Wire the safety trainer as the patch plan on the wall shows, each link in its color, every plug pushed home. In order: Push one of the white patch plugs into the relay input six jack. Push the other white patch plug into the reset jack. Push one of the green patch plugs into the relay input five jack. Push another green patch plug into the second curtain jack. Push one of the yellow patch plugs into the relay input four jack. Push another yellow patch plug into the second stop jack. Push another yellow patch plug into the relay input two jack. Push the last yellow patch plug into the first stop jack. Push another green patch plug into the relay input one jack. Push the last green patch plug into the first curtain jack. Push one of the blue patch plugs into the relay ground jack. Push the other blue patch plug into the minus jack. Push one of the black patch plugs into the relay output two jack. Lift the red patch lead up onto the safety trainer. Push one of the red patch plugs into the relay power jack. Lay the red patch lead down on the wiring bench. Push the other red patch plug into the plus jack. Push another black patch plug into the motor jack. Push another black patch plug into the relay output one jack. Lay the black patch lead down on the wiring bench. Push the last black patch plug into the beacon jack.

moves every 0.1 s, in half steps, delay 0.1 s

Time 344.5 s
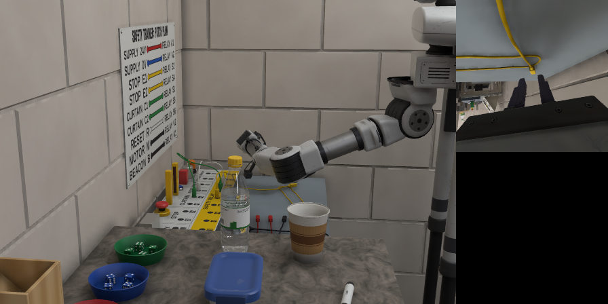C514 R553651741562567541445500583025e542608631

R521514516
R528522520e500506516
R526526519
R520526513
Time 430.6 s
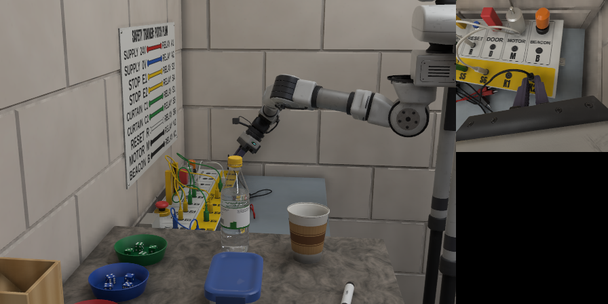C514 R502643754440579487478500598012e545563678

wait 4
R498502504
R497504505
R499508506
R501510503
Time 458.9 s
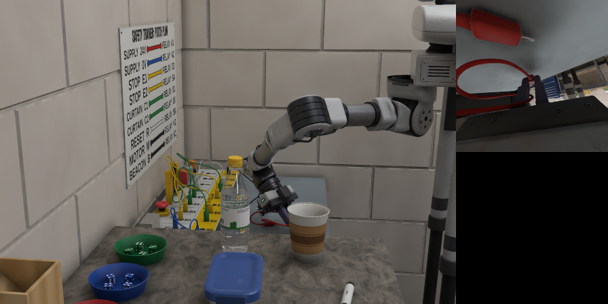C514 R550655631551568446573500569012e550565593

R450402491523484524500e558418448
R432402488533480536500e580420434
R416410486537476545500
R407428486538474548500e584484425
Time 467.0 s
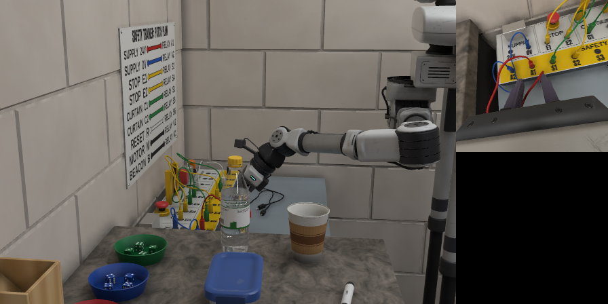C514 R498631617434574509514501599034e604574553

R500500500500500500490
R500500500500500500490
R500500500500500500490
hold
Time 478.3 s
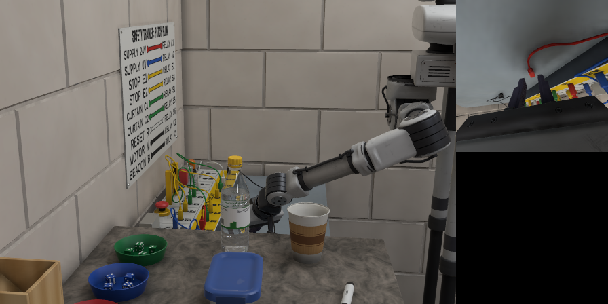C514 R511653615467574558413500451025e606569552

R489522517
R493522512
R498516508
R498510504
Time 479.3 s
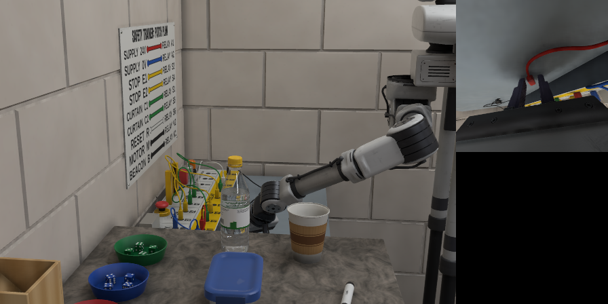C514 R509659619467574558413500451025e601572554

hold
hold
hold
R500490500
R502474501
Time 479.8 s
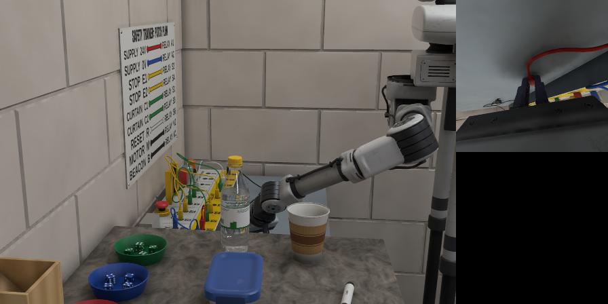C514 R509659619467574558413500451012e601572554

R497454501498502499500
R494434499493506496500e488440509
R482412495486516492500e472420519
R469394490476526489500
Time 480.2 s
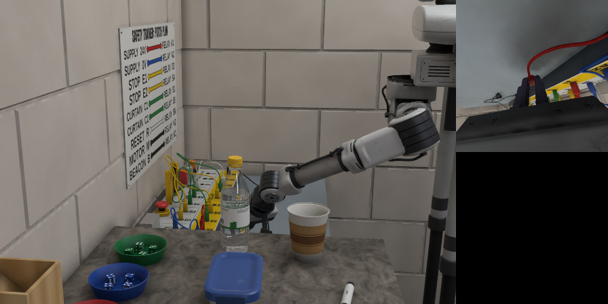C514 R508651619468576557412500452012e601566554

R457386488467536486500
R452386487458542486500e422434551
R449400488452546487500e417462552
R450420484450548491500e416482554
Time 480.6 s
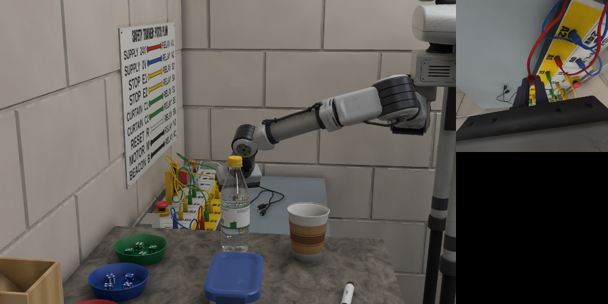C514 R501629617487589545404499474012e590549562

R448440483448550494500e418496553
R447454485447548501500e425496554
R446464486447548505500e434496553
R447472485447550510500e447496546
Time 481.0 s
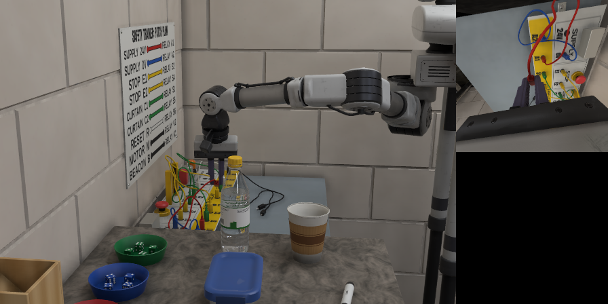C514 R491615614501599513400500507012e574547572

R448482483449550513500e459508532
R450490484451550519500e473502524
R448502483453548522500e483508514
R446510482453550527500e492512502
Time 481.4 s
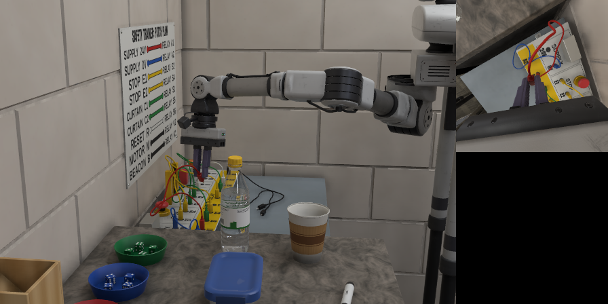C514 R480611611491597480409500541012e565547580

R444532481456548531500
R444558481460550535500
R448584483466548534500
R453602486473542533500e501552482
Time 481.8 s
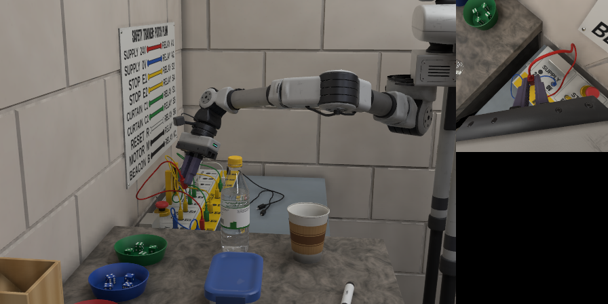C514 R469616607461583459428500569012e564550580

R462604490481532526500e495556488
R478596495489520517500e493558492
R490576497e493548496
R498556499499504502500
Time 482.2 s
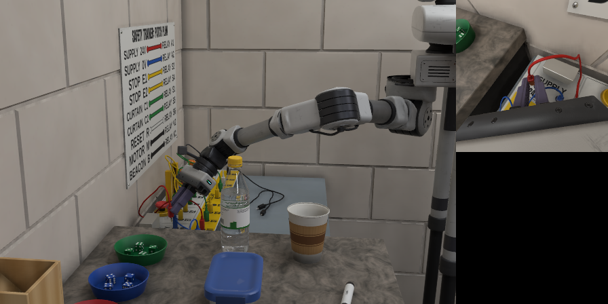C514 R461635605439568459445500584012e563560577

R500530500
R503514499
hold
hold
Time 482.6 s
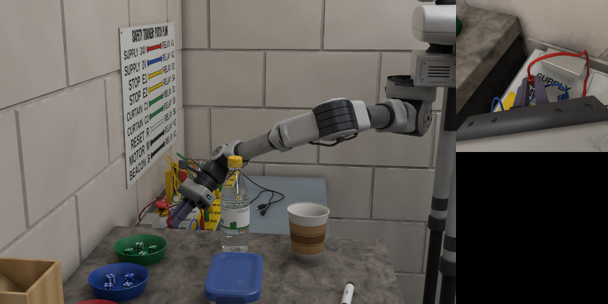C514 R461642605437567460447500585012e562565577

hold
R497500501
R496502500
R495506502
R499510502
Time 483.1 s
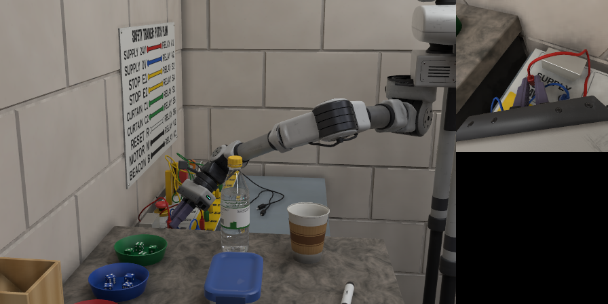C514 R461643605437567460447500585012e562566577

R500512500
R500512500
R500514500
R502516501
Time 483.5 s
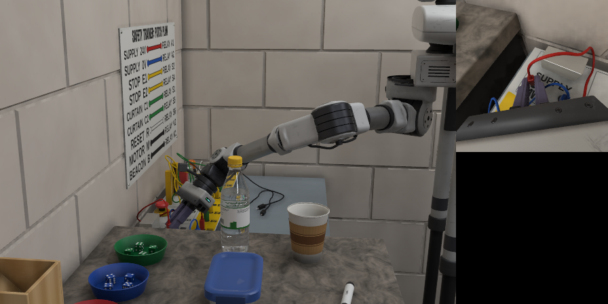C514 R460645605437567460447500585012e562567577

R502516501
R501516503
R501518503e495504504
R501522503
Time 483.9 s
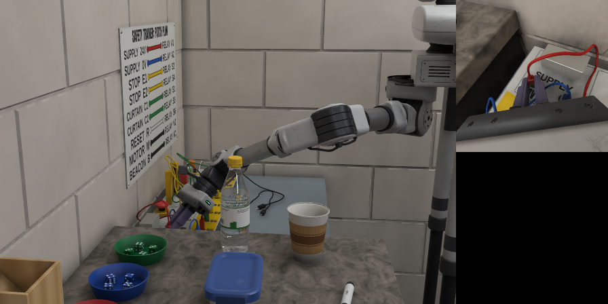C514 R460646605437566460446500584012e561569578

R501524503
R501526503
R501528503
R501532503
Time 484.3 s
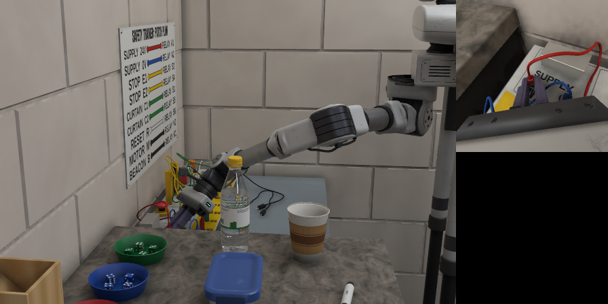C514 R461647605437566459446500584012e561569578

R501534503
R499506502502500496500
hold
hold
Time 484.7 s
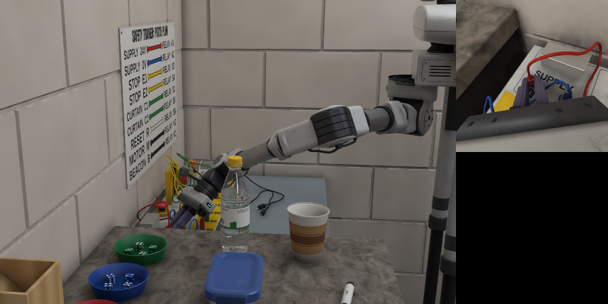C514 R461647605436565459446500584012e561570578

hold
hold
hold
R500502500500500500500
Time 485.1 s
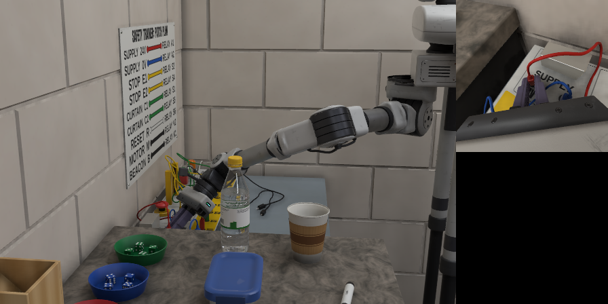C514 R461647605437566459446501584012e561570578

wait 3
R498502499500500500514
R498502499500500500513
hold
hold
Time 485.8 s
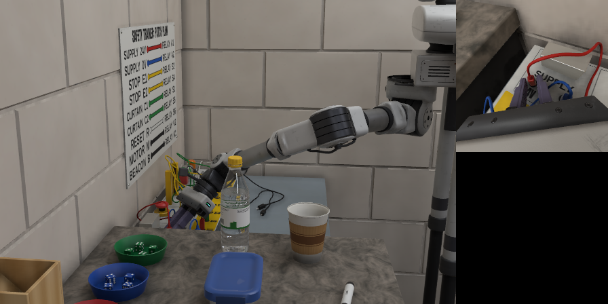C514 R460648605437565459446501584026e561570578

R504496505501500498500
R517486511504502497500
R528472520505504496500
R540456531504512493500
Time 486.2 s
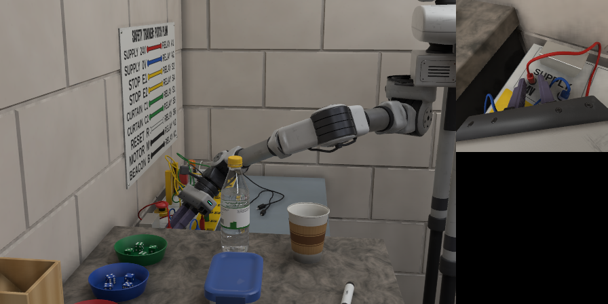C514 R462646606437567460447500585025e562569577

R549438548506526485500e534434480
R558420561510546474500e553408474
R560410569513560464500e558406477
R560414574511568458500e552446476
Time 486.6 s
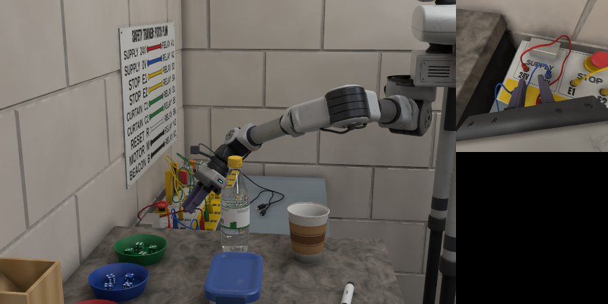C514 R473633616440577478467501594025e569557573

R557426575508572456500e533472486
R556444576502574455500e506486501
R555456574495574456500
R555468574490574456500
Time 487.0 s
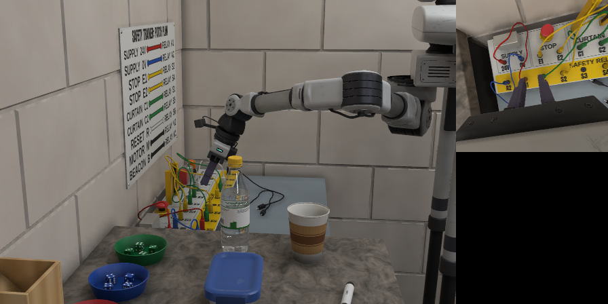C514 R485619631461592505516501599025e576548570

R555480574485574457500
R553488575479574459500e438494559
R554496573475574463500e433488573
R555500571470572468500e433494577
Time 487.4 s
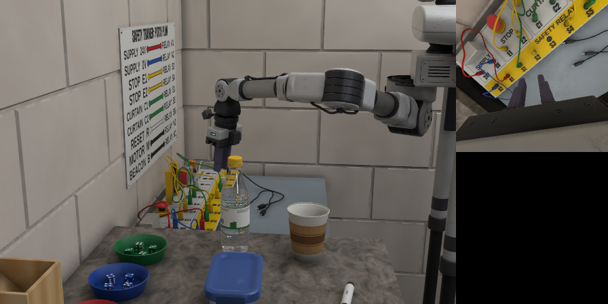C514 R496615645492600505563501578025e566548578

R556504572465572472500e432512579
R555508574461572476500e433512589
R556512576460572482500e439502599
R556516576457570488500e447488608
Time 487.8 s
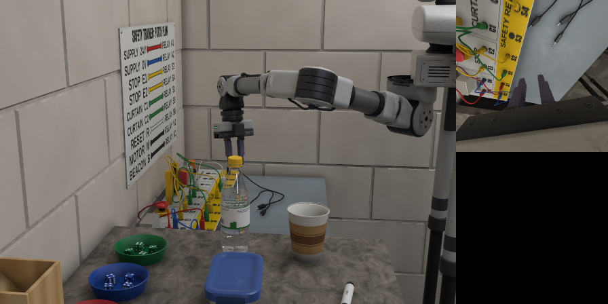C514 R507616660507598479593501537025e553548594

R556522576456570492500e455486615
R553532577456570497500e462486623
R553546577457570504500e470490630
R555562578458570509500e473508636
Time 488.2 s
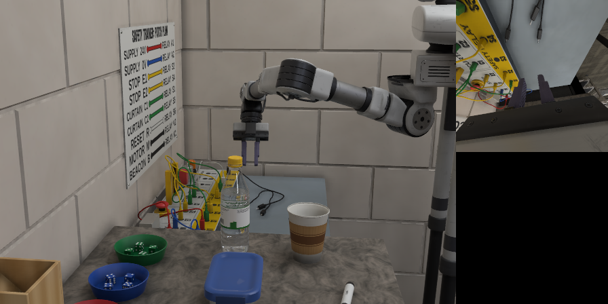C514 R518621675494586450599500488025e544546617

R556576576461566513500e478528636
R553584570466560516500e484544633
R547584560473552515500e494550620
R535576544482542513500e499548593
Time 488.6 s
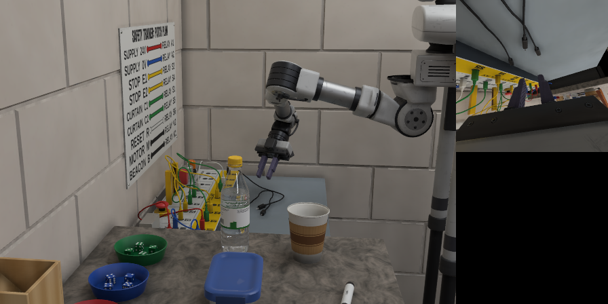C514 R529637690460569439584500446025e539550645

R521564528488528509500e501542564
R507548508494514506500
R499534497
R497516496
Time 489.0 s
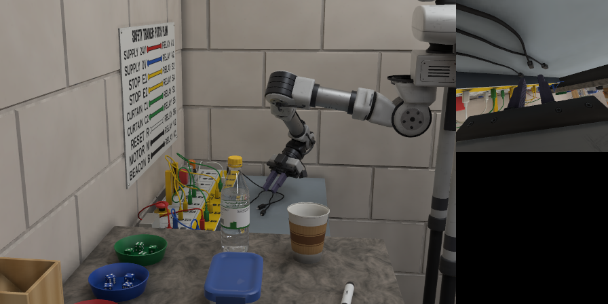C514 R532649695446561442573500432025e539559660

hold
hold
R492508489
R483518477
R477526471500498500500
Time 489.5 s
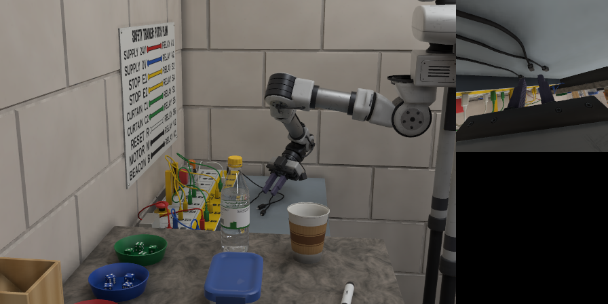C514 R532650694446561442573500432025e539561659

R478528474
R483526481500498500500
R489522487
R493516492
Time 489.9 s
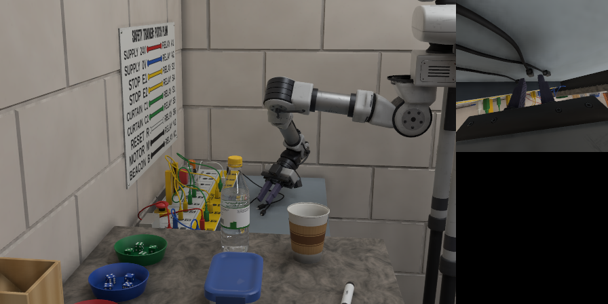C514 R528656689447561441574500433025e538563656

R496510495
hold
hold
hold
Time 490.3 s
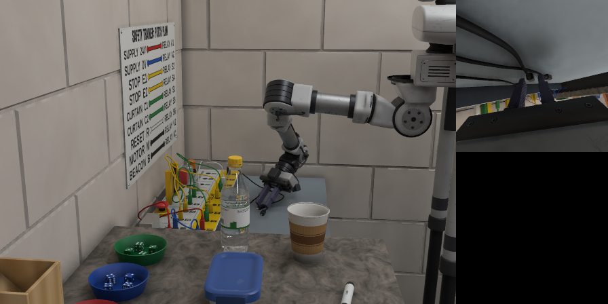C514 R527658688447561441574500433025e538565655

R500500500500500500475
hold
hold
hold
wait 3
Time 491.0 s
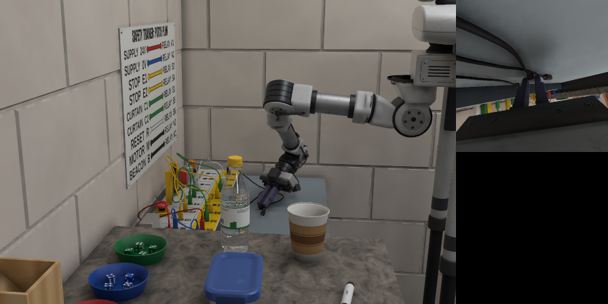C514 R527658688447561441574500433012e538565655

hold
R501484498e502480496
R498464499501500498500
R494440503505496496500
R488424509508488493500
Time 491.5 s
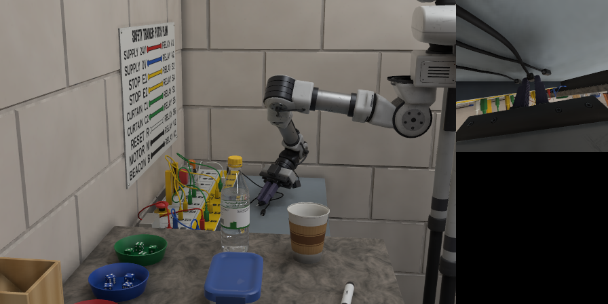C514 R526653688448562442574500433012e538562654

R477404521516480488500e509438459
R466390534523470483500e511440456
R458386543532464479500e512448454
R455396548539458478500e508470461
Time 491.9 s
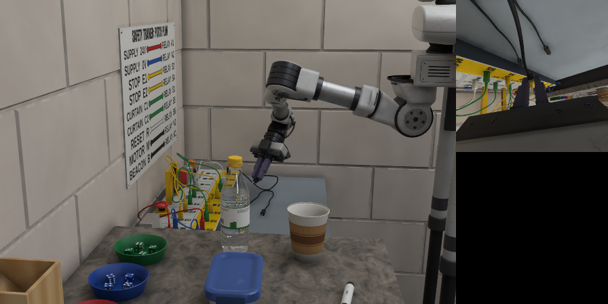C514 R521634693463574443584500446012e539550647

R451412553545454481500e504486468
R448428553548452483500e500500475
R447446555549452486500
R447460555551452489500
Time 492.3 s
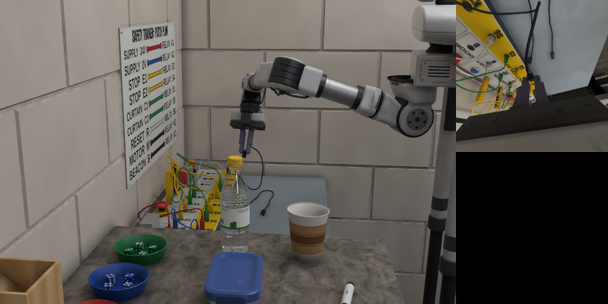C514 R511616703490592463597500475012e540547640

R449474556552452497500
R449482556552452501500e495522472
R449490556552452506500e497520469
R449498556552452508500
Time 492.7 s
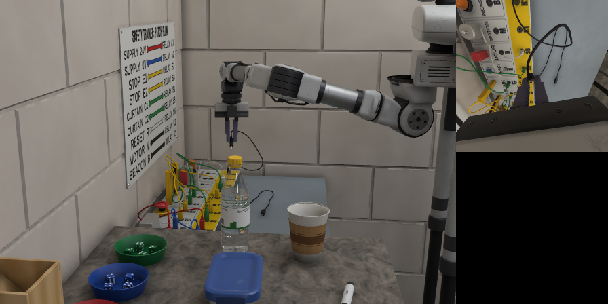C514 R501611715500600496600500509012e539551636

R448510558551452515500
R446524561551452519500
R443548562549452522500e495542472
R445572563546452525500e494544485
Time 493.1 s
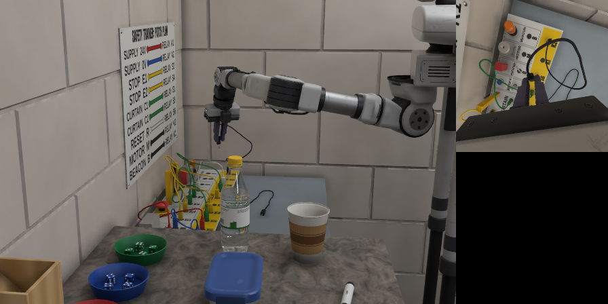C514 R490613727486595529591500542012e538557629

R450594557538458526500
R461604550530466524500
R475598532521480516500
R489586517510490510500e496546511
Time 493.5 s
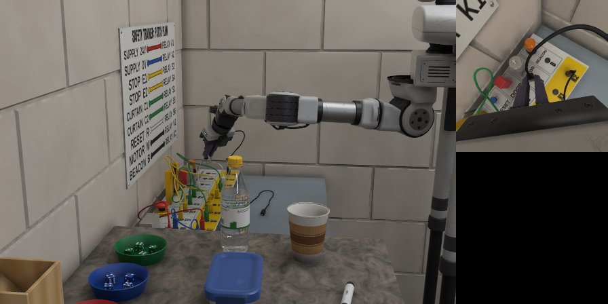C514 R480631737462582544575500566012e537568628

R496564507504496505500
R503542504
R504522502
hold
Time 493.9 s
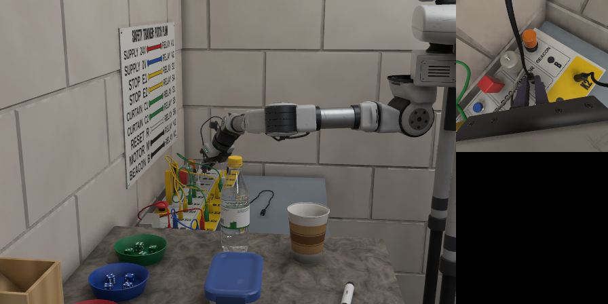C514 R479643739459579546574499568012e536576630

hold
hold
hold
hold
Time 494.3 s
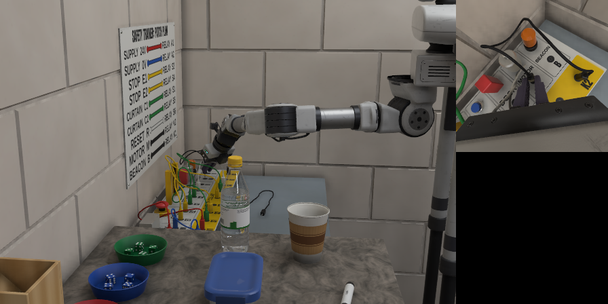C514 R479643739459579545574499568012e536576630

hold
hold
hold
hold
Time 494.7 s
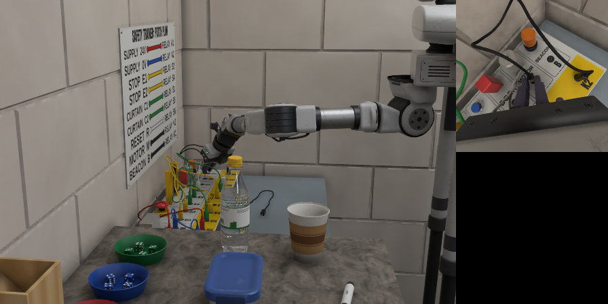C514 R479643739459579545574499568012e536576630

hold
R501500498
R500502496
R499508497
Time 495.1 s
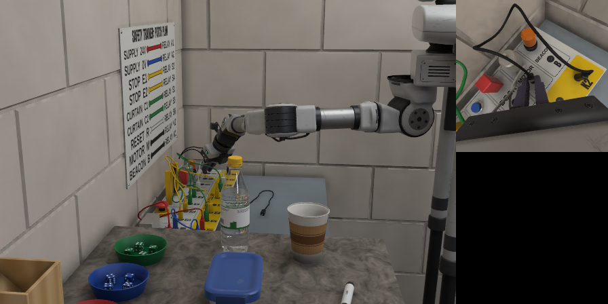C514 R479643738459579545574499568012e536576630

R500512500
R502512501
R500512500
R499514497
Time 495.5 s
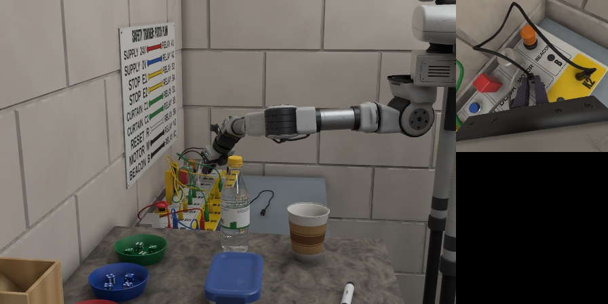C514 R479645738459579546574500567012e536577630

R499518497
R499516497
R499516497
R500520496
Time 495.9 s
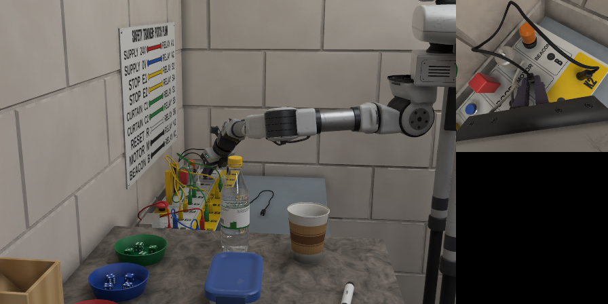C514 R479647739459578546574499567012e536579630

R500524496
R500526496e500500504
R499526497e499502511
R500528496
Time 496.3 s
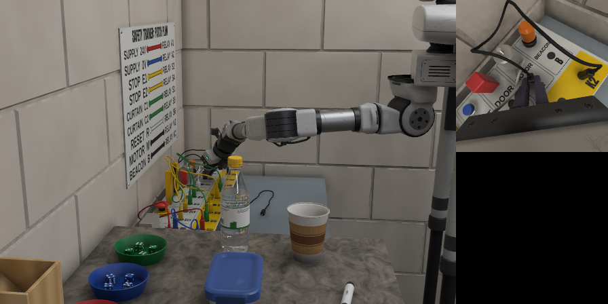C514 R479648739458578547574499567012e536580630

R500532496
hold
R497504501498500499500
R498504499496500498500
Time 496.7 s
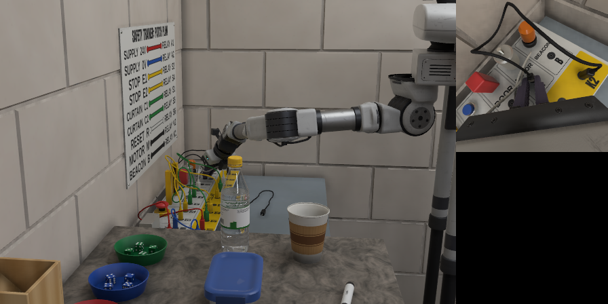C514 R479648739458577547574499567012e537580630

hold
hold
hold
hold
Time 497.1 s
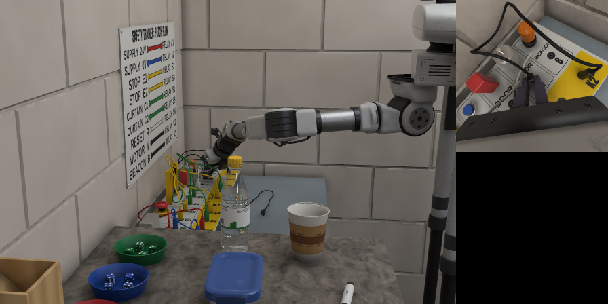C514 R479648739458578547574500567012e536579630

R500502500500500500500
hold
hold
hold
R500500500
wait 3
R500500500500500500514
R500500500500500500513
hold
hold
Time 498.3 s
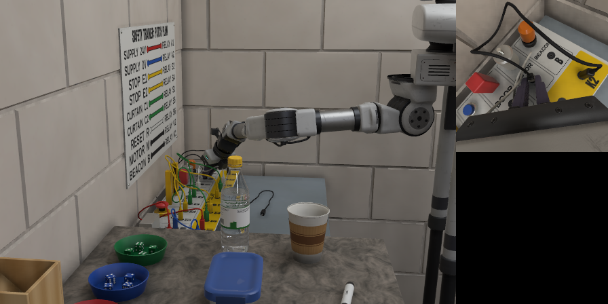C514 R479648739458578547574500567022e537579630

hold
R507492492498498499500
R512482482496498498500
R523460471494502494500
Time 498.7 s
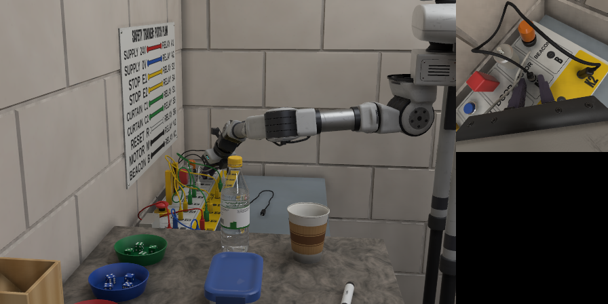C514 R480647738458578546574500568025e537579629

R532442463490508490500
R546424445476520482500
R561416431461532472500
R571424425449542465500e507422504
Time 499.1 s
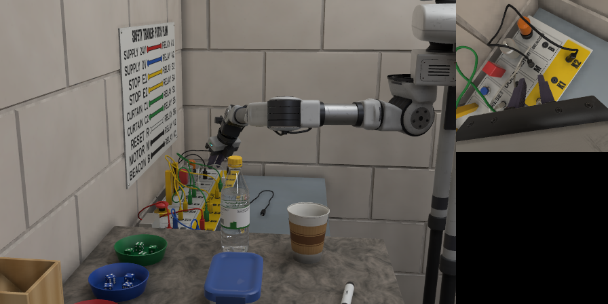C514 R487635728469587539579501561025e538570623

R575446422440546465500e504436525
R576472423435548469500e501448544
R575490422433548472500e501456553
R573504421430548478500
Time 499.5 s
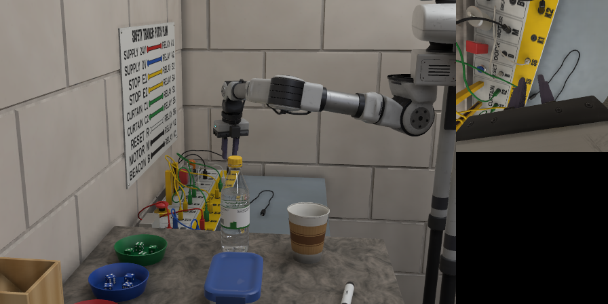C514 R502625713497600505594501533025e539557626

R572514423428548486500
R573530421427548492500
R573542421427546496500e500490562
R568562426433542502500e499504561
